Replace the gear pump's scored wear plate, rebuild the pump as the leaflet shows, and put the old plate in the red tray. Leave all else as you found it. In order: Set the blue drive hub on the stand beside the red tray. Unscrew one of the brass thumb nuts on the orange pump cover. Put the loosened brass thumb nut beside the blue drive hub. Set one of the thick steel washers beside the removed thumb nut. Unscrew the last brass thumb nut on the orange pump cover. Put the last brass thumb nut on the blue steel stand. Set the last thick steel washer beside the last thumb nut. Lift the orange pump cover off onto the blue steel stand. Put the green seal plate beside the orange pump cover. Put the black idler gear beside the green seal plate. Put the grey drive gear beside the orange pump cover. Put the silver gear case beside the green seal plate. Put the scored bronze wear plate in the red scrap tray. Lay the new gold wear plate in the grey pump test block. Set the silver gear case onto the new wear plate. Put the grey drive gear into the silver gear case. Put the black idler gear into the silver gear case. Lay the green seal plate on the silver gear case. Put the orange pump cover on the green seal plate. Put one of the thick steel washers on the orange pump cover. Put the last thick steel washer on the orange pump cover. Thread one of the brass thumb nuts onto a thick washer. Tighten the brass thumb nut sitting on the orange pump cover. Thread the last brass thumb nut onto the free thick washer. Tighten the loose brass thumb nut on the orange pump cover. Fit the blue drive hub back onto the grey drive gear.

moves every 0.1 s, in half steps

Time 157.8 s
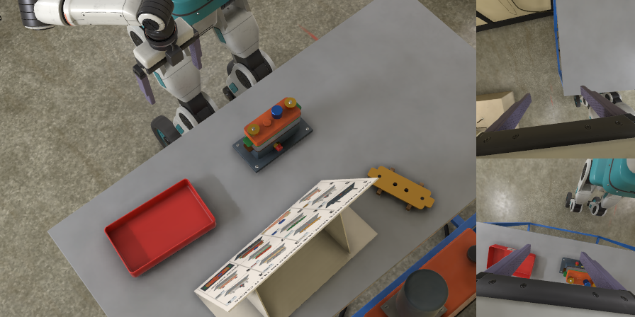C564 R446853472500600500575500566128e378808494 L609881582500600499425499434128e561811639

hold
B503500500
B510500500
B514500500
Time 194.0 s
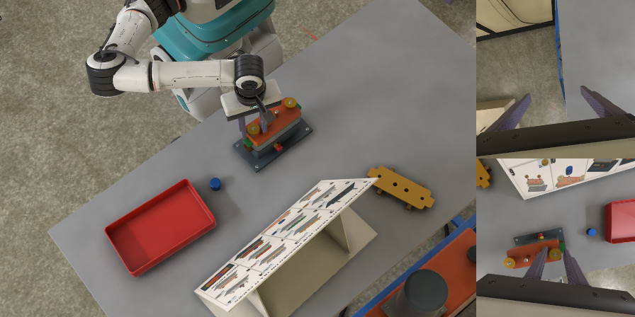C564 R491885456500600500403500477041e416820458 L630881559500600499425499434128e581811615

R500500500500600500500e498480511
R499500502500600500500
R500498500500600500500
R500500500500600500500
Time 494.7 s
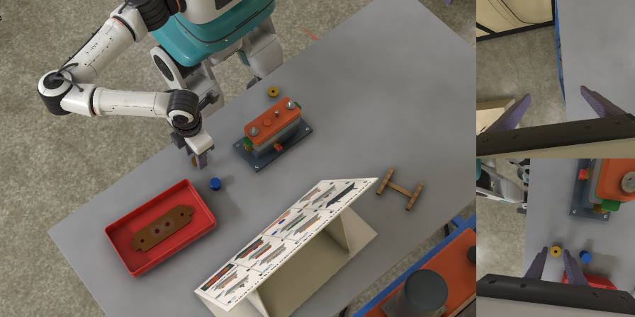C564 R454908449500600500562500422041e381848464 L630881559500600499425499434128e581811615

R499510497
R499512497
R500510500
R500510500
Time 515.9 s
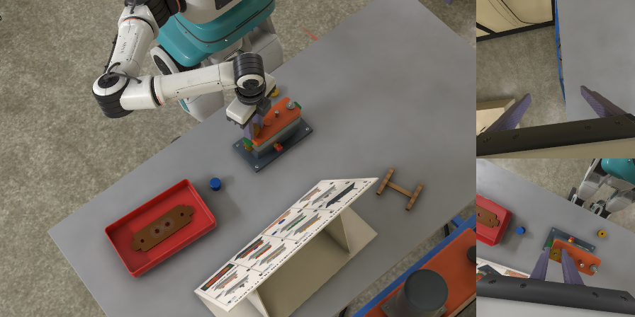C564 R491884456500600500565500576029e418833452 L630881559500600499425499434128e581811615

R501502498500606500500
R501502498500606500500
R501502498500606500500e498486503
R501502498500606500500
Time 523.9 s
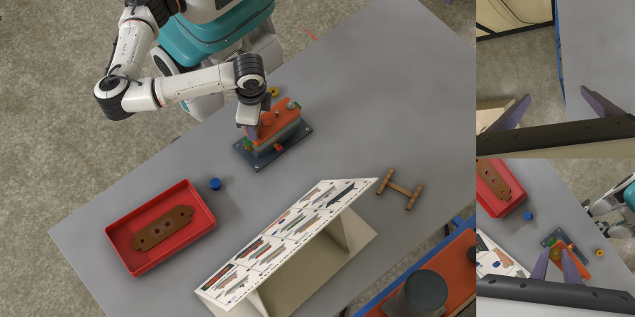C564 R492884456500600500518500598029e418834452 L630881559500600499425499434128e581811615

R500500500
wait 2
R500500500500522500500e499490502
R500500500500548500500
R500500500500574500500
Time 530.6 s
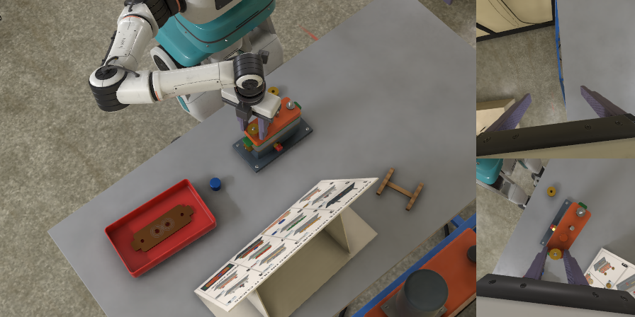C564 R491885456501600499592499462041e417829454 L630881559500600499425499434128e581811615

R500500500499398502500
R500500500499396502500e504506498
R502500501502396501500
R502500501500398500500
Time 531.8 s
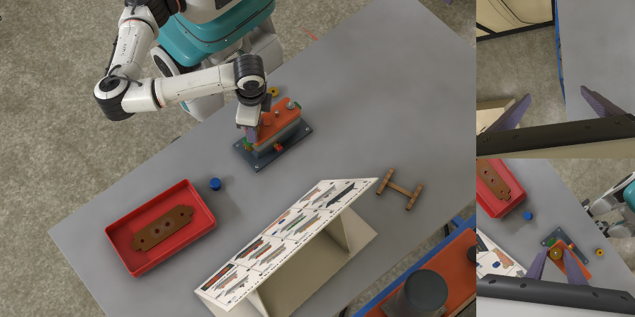C564 R492885456501600501518499598041e418835452 L630881559500600499425499434128e581811615

R500500500500500500500
hold
hold
R500500500499500502460
hold
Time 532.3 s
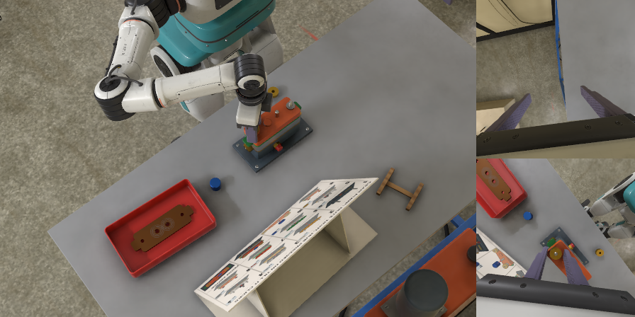C564 R492885456500600500518500598040e419835452 L630881559500600499425499434128e581811615

hold
hold
hold
hold
R498500499500522500500e493492503
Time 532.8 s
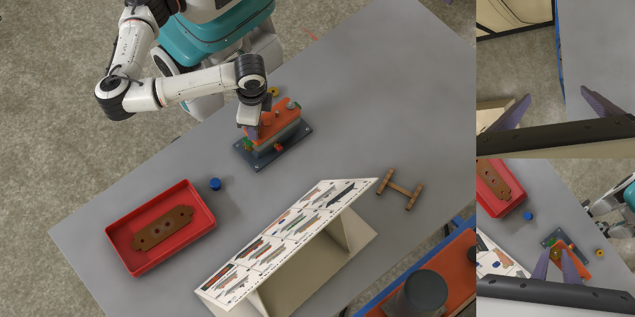C564 R492885456500600500520500598027e419834452 L630881559500600499425499434128e581811615

R498500499500548500500
R498500499500574500500
R499500502500594500500
R499502502498604499500e495488504
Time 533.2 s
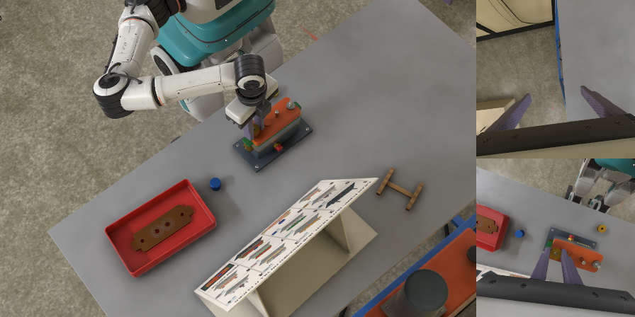C564 R492885455500600500573500569027e418833452 L630881559500600499425499434128e581811615

R499502502498606499500
R499502502500604500500
R499502502500604500500e497488505
R501502503500604500500
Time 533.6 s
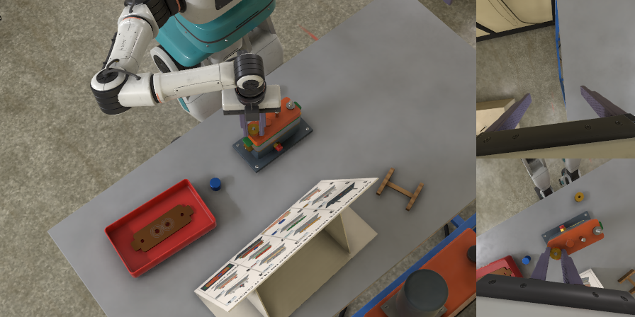C564 R491885455500600499600500495027e417830453 L630881559500600499425499434128e581811615

R501502503500604500500
R501502503500604500500e497486505
R501502503500606500500
R502502504500606500500
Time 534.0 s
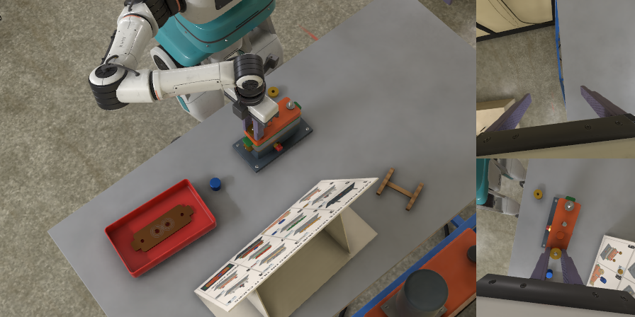C564 R491885455500600499565500424027e417827454 L630881559500600499425499434128e581811615

R503502502500604500500
R503502502500604500500e498484506
R504502501500604500500
R504502501500604500500
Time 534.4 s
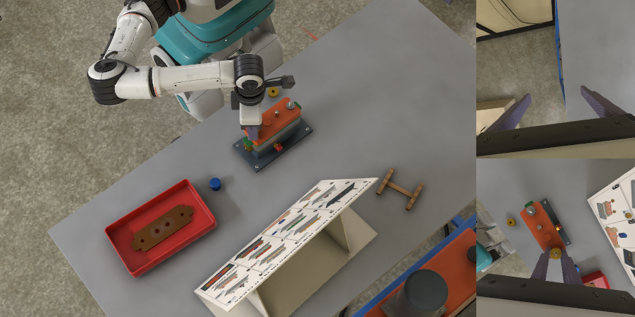C564 R491885456499600500491500400027e417825455 L630881559500600499425499434128e581811615

R504502501500606500500
R504502501500606500500e500482507
R504504498500604500500
R504502498500604500500
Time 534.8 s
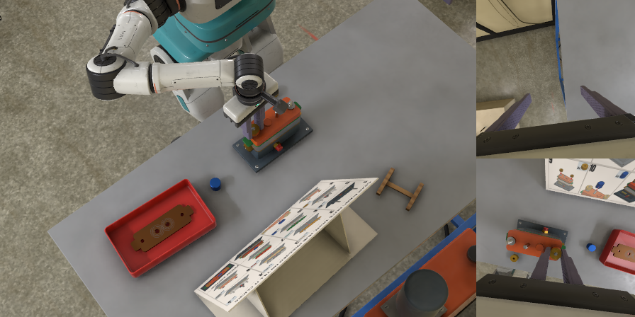C564 R491885457499600500422500438027e416822457 L630881559500600499425499434128e581811615

R504502498500606500500e502482508
R504504498500606500500
R502504497500604500500
R501504498500604500500
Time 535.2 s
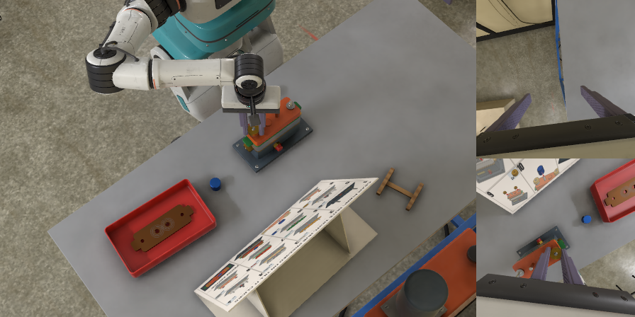C564 R492885457500600501401500514027e416818458 L630881559500600499425499434128e581811615

R501504498500606500500e502480511
R501506498500606500500
R501506498499602502500
R501506498499588502500
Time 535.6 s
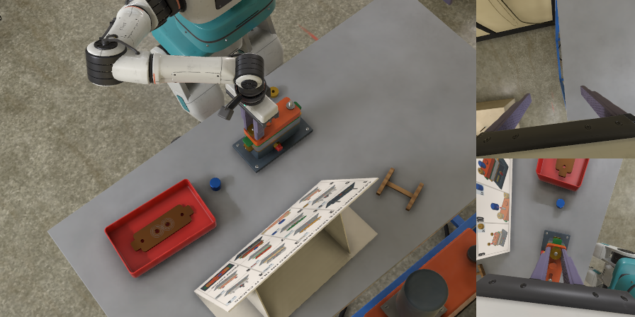C564 R492885456500600500440500580027e417814461 L630881559500600499425499434128e581811615

R500504500500570500500
R500504500500544500500e502488508
R500504500500522500500
R500504500500510500500
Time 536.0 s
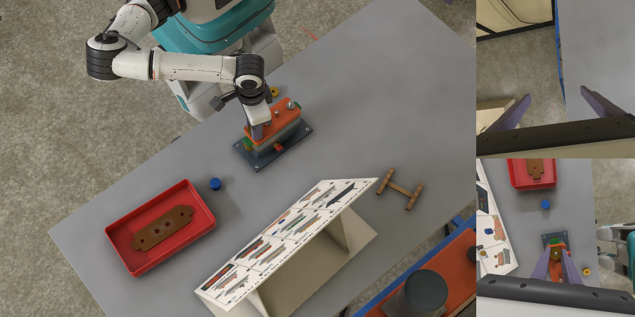C564 R492885456500600500466500594027e417812462 L630881559500600499425499434128e581811615

hold
hold
R500504500500498500515
R500504500500498500514
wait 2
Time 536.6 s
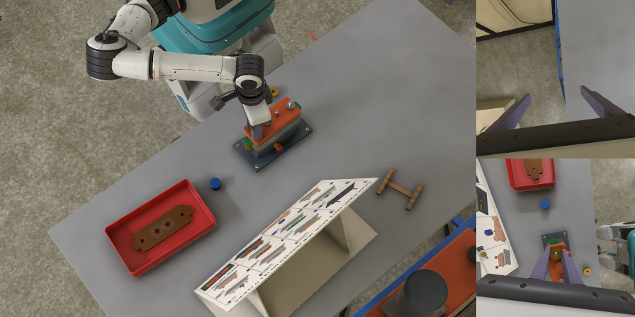C564 R492885456500600500466500594039e417812462 L630881559500600499425499434128e581811615

R500502500
R500500500500500500500
hold
hold
R500500500500472500500
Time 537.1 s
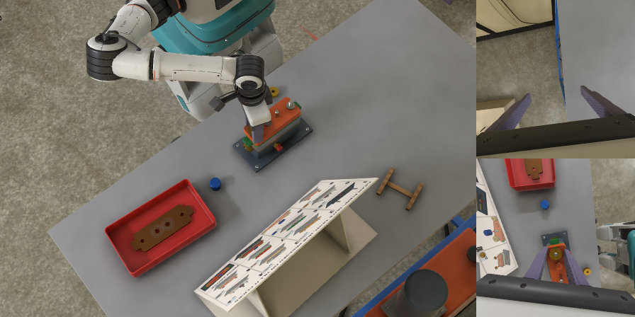C564 R492886456500600500464500593041e417812462 L630881559500600499425499434128e581811615

R500500500500442500500
R500500500500420500500
R498500499500404500500
R498500499500398500500e498516492
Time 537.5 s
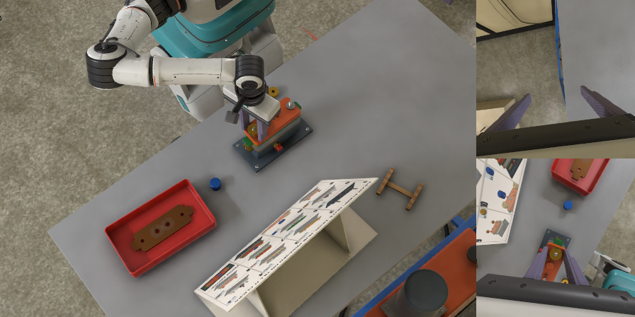C564 R492885456500600501414500552041e416816460 L630881559500600499425499434128e581811615

R500500500500396500500
R502500501500396500500
R501500498500396500500
R498500499500396500500e497512493
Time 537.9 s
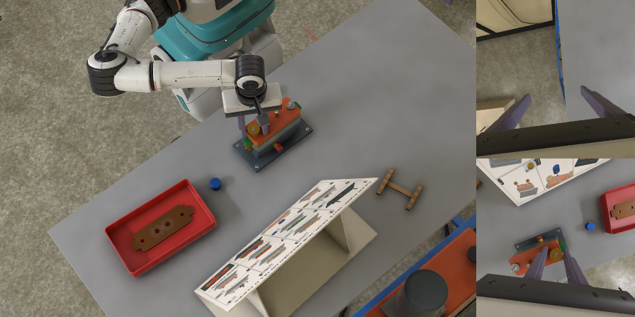C564 R492885456499600500403499475041e417820458 L630881559500600499425499434128e581811615

R500500500500398500500
R500500500500398500500
R500500500500396500500
R500500500500396500500e499512494
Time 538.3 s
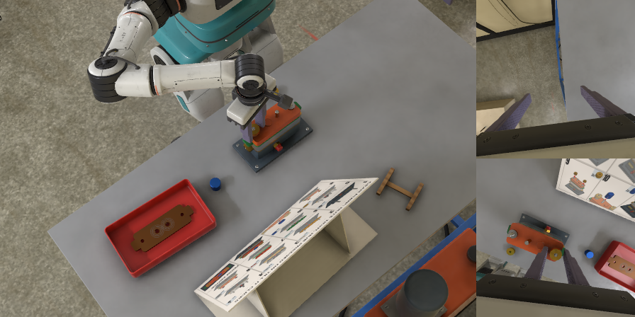C564 R491885456499600500451499413041e417823456 L630881559500600499425499434128e581811615

R500500500500398500500
R500498500500398500500
R500500500500396500500e501512496
R500500500500396500500
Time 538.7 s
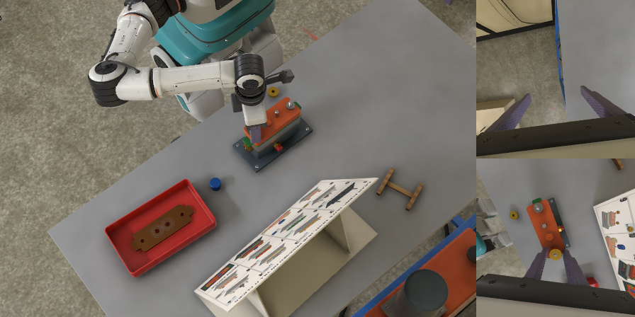C564 R491885456500600499527499404041e417825455 L630881559500600499425499434128e581811615

R500500500500396500500
R500500500502396501500e501510496
R500500500502398501500
R500500500500398500500
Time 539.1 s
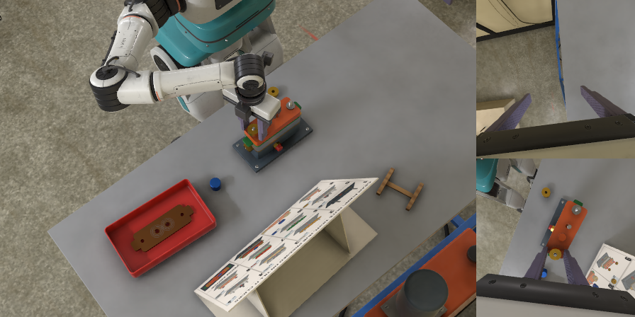C564 R491885456500600500588500452041e417828454 L630881559500600499425499434128e581811615

R497502501500396500500
R498500499500396500500e501508498
R500500500500396500500
R502500501500396500500
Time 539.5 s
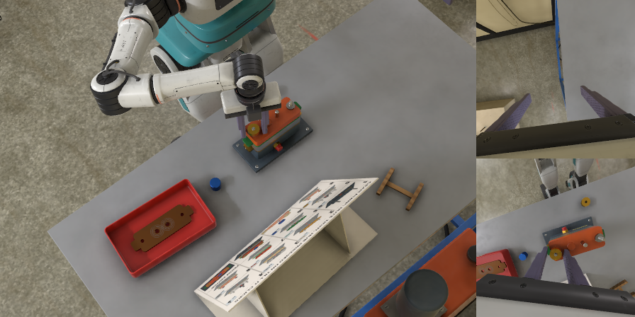C564 R491885456501600500595499530041e417831453 L630881559499600499425499434128e581811615

R500500500500398500500e505508496
R501500498500398500500
R500500500500400500500
R500500500500412500500
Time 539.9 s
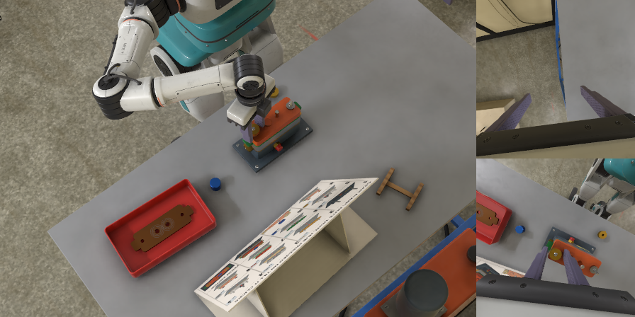C564 R492885456501600501548499588041e418834452 L630881559500600499425499434128e581811615

R500500500500430500500e500500500
R500500500500454500500
R500500500498474499500
R500500500499488502500
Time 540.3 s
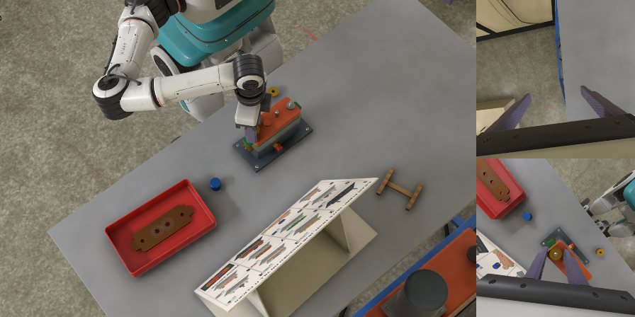C564 R492885456501600500518500598041e418834452 L630881559500600499425499434128e581811615

R500500500500496500500
hold
hold
R500500500500500500460
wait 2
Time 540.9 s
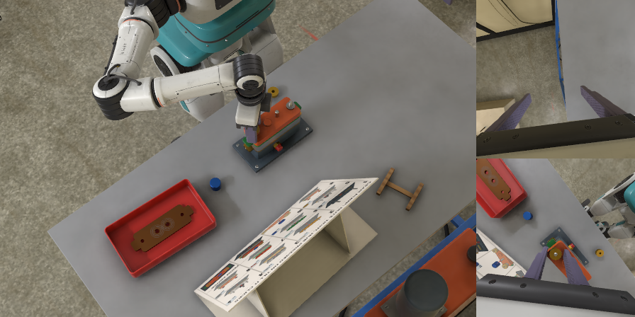C564 R492885456501600500517500598041e418834452 L630881559500600499425499434128e581811615

hold
hold
hold
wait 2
R500500500500522500500
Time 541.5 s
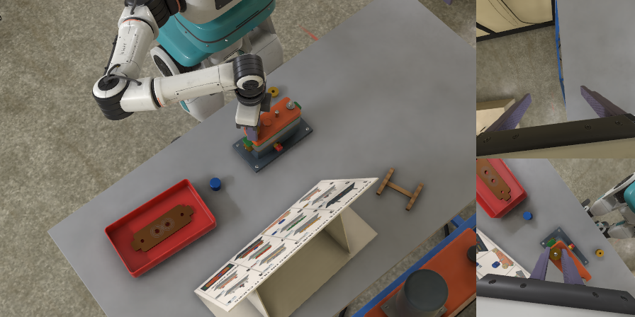C564 R492885456501600500517499598029e418834452 L630881559500600499425499434128e581811615

R500500500500548500500
R500500500500574500500
R500500500500594500500
R500502500500602500500e499486504
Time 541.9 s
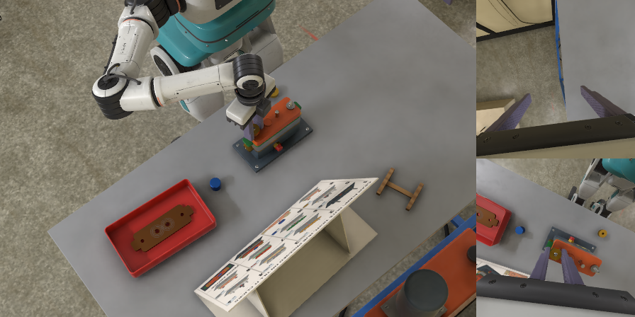C564 R492885456501600500565499576029e418833452 L630881559500600499425499434128e581811615

R502502501500604500500
R502502501500604500500
R502502501500604500500e499488504
R502502501500604500500
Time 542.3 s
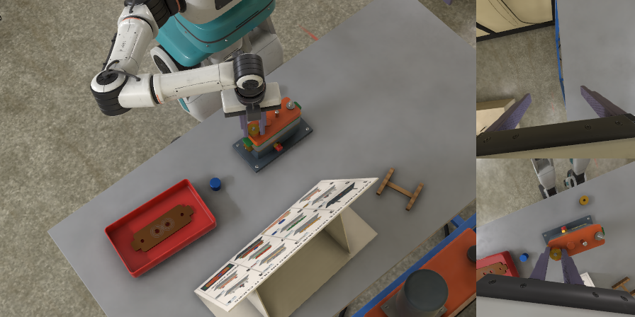C564 R491885455501600499600499506029e417830453 L630881559500600499425499434128e581811615

R502502501500600500500
R502502501500582500500
R502502501500560500500e501490503
R502502501500542500500
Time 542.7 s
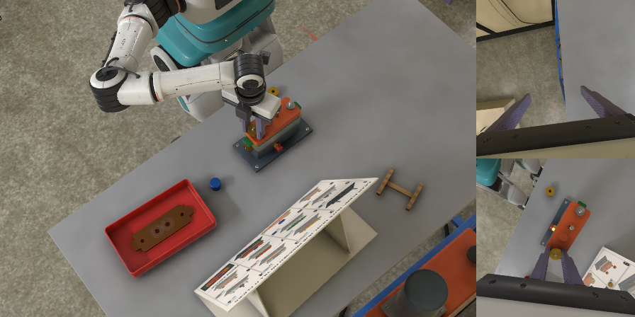C564 R491885456500600499584499446029e417828454 L630881559500600499425499434128e581811615

R502502501500528500500
R502502501500516500500
hold
hold
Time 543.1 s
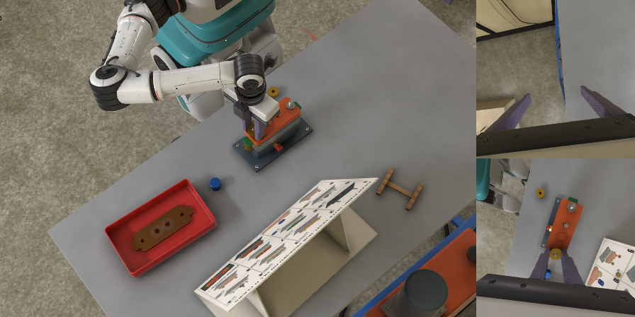C564 R491885456500600499576499435029e417828454 L630881559500600499425499434128e581811615

R502502501501520498500
R502502501501542498500
R500502500500548500500
R501502498500546500500e501490503
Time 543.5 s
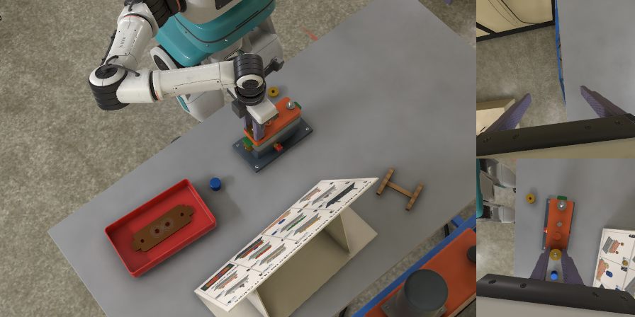C564 R491885456500600499557499418028e417828454 L630881559500600499425499434128e581811615

R500502500500528500500
hold
hold
hold
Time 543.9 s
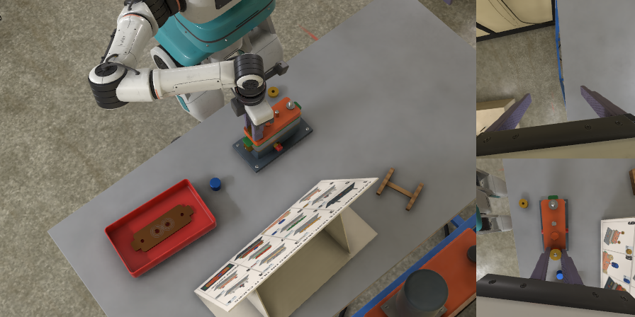C564 R491885456500600499547499411027e417826454 L630881559500600499425499434128e581811615

R500502500500516500500
R500502500500530500500
R500502500500522500500
hold
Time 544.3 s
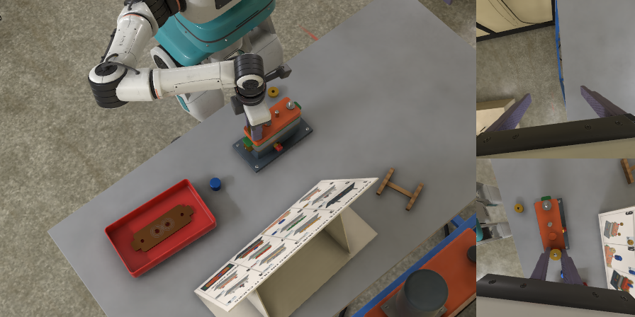C564 R491885456500600499534499406027e417826455 L630881559500600499425499434128e581811615

hold
R500502500500514500500
R500502500500524500500
R500502500500526500500
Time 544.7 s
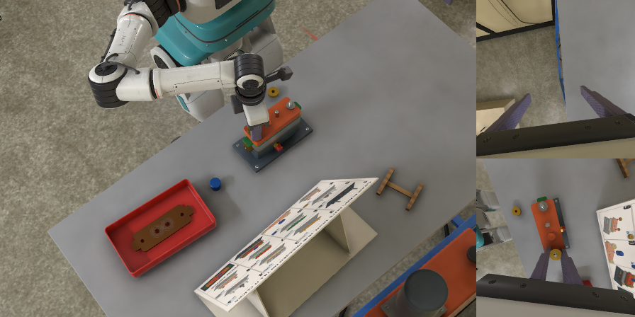C564 R491885456500600499525499403027e417826455 L630881559500600499425499434128e581811615

R500502500500526500500
hold
R500502500500506500500
hold
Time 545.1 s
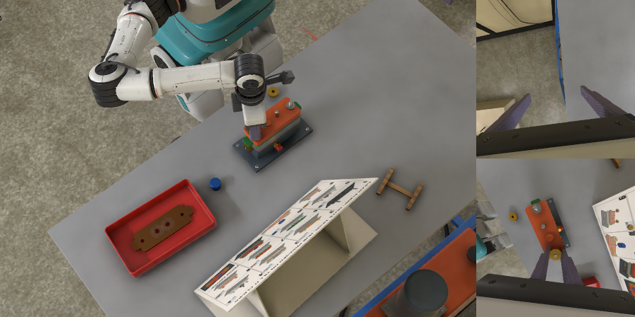C564 R491885456500600499515499401027e417826455 L630881559500600499425499434128e581811615

hold
R500502500502514501500
R500502500500524500500
R500502500500528500500
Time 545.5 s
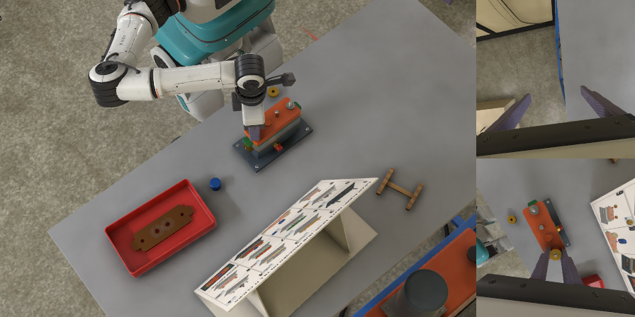C564 R491885456500600499506499400027e417826455 L630881559500600499425499434128e581811615

R500502500500526500500e497492505
R500502500500518500500
hold
hold
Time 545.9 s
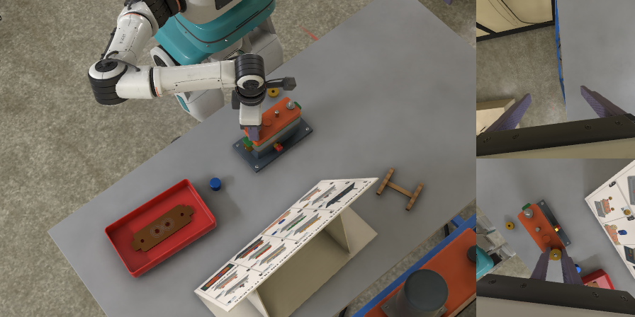C564 R491885456500600499495499400027e417824455 L630881559500600499425499434128e581811615

hold
R500502500500514500500
R500502500500526500500
R500502500500530500500
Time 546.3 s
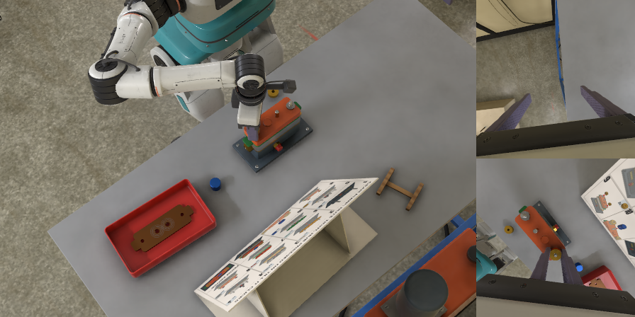C564 R491885456499600499484499401027e417824455 L630881559500600499425499434128e581811615

R499500502500528500500
R499500502501520498500
hold
hold
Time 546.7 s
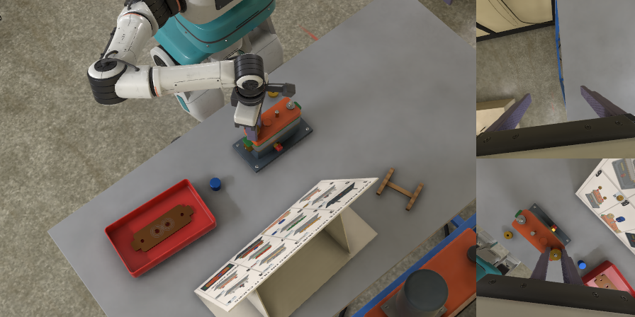C564 R491885456500600499475499403027e416824456 L630881559500600499425499434128e581811615

R500500500502516501500
R500500500502526501500
R500500500500530500500
R499500502500528500500
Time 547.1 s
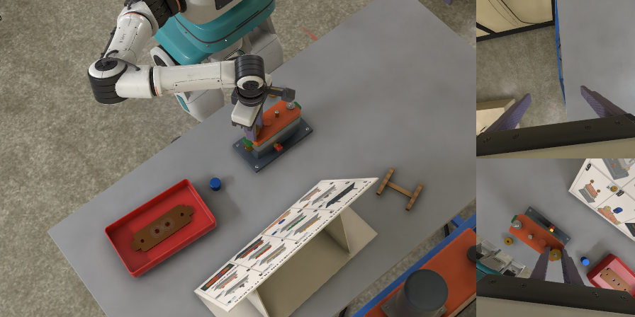C564 R491885456500600500460500408029e417824456 L630881559500600499425499434128e581811615

R499500502500518500500
hold
R500500500500504500500
hold
R500500500500506500500
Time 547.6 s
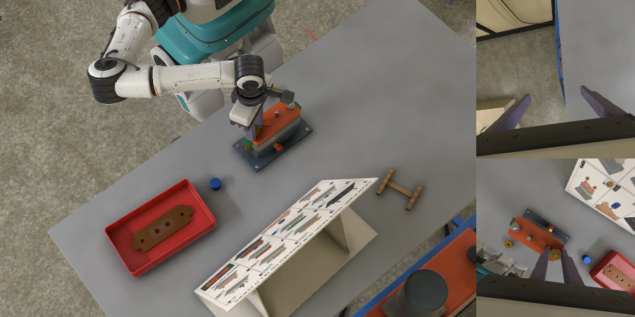C564 R491885456500600500456500410029e417824456 L630881559500600499425499434128e581811615

R500500500500514500500
R502500501500524500500
R502500501500528500500
R500500500500526500500
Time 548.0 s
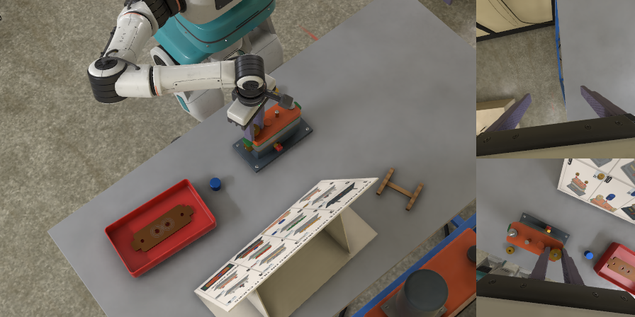C564 R491885456499600500442500418029e417823456 L630881559500600499425499434128e581811615

R500500500500516500500
hold
hold
R502500501500514500500e498492503
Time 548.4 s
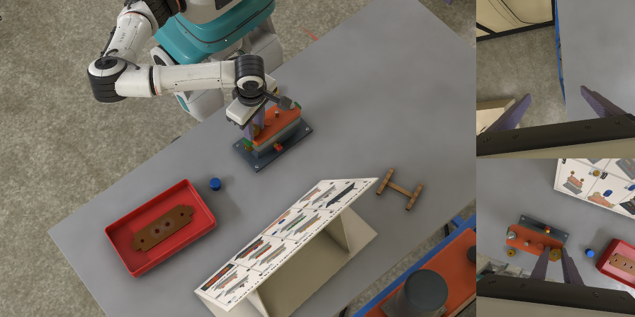C564 R491885456499600500438500422029e417823456 L630881559500600499425499434128e581811615

R502500501500524500500
R499500502500528500500
R499500502500526500500
R499500502500514500500
